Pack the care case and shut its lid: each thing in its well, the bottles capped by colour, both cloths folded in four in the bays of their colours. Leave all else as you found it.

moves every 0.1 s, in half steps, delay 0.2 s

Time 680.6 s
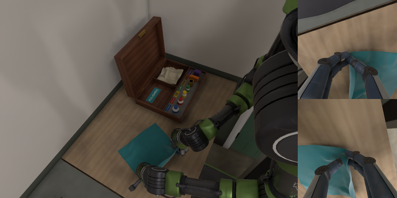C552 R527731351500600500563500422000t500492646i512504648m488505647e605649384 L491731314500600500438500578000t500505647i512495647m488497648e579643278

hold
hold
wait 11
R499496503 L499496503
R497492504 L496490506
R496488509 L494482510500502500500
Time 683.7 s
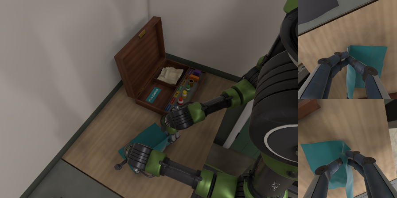C552 R518722362507599492563489423000t500492646i512504648m488505647e604649383 L479719327503600496443505582000t500505647i512495647m488497648e564647279

R480498528489500492500 L473496536
R482500527489500492500 L477500534495502498500
R481504525492500493500 L476504532496502497500
R481506525492500493500 L476506532494504496500
R479506526491500491500 L476508532
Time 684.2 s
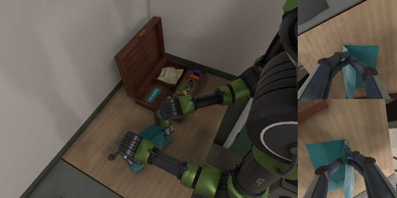C552 R513722368513598484562479424000t500492646i512504648m488505647e599649382 L473718335505600492445510583000t500505647i512495647m488497648e554649284

R479506526489500492500 L474510533494504496500
R482508527489500492500 L474510533
R482508527490500494500 L474512533494504496500
R483512524492500493500 L479516530
R483514524492500493500 L480520528496504497500
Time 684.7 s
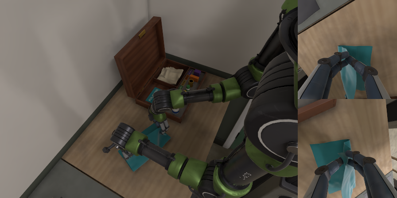C552 R509723374519595477560470426000t500492646i512504648m488505647e592648382 L468720342508599487448515584000t500505647i512495647m488497648e544649290

R485518523492500493500 L479524526496502497500
R483518524490500494500 L478524527496502497500
R484518521492500493500 L479524526495502498500
R484520521492500493500 L480524528495504498500
R486520521492500493500 L482524527495504498500
